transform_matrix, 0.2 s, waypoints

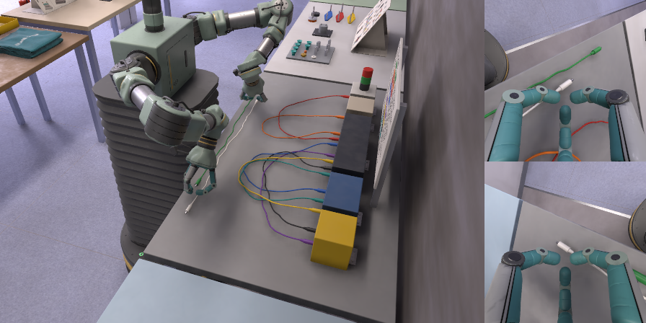R 299 -357 46, -10 -58 -81, 14 80 -59, 18, tips 0 -17 133, 15 8 133, -15 8 132. L 302 287 47, -6 58 -81, -9 80 59, 18, tips 0 17 132, 15 -9 132, -15 -8 133. Base. Camera 733 -1167 896, -25 74 -62, 95 32 1
right matrix: -0.985 0.138 -0.100 0.299 0.170 0.798 -0.578 -0.357 0.000 -0.586 -0.810 0.046; gripper: 0.018; thumb: 0.000 -0.017 0.133; index: 0.015 0.008 0.133; middle: -0.015 0.008 0.132
left matrix: -0.994 -0.089 -0.062 0.302 -0.108 0.804 0.585 0.287 -0.002 0.588 -0.809 0.047; gripper: 0.018; thumb: 0.000 0.017 0.132; index: 0.015 -0.009 0.132; middle: -0.015 -0.008 0.133
base: 0.000 0.000 0.000

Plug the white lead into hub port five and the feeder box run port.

right matrix: -0.987 0.125 -0.097 0.295 0.158 0.799 -0.581 -0.374 0.005 -0.589 -0.808 0.020; middle: -0.015 0.009 0.132
left matrix: -0.995 -0.077 -0.062 0.298 -0.098 0.806 0.584 0.303 0.005 0.588 -0.809 0.021; gripper: 0.019; index: 0.015 -0.009 0.133
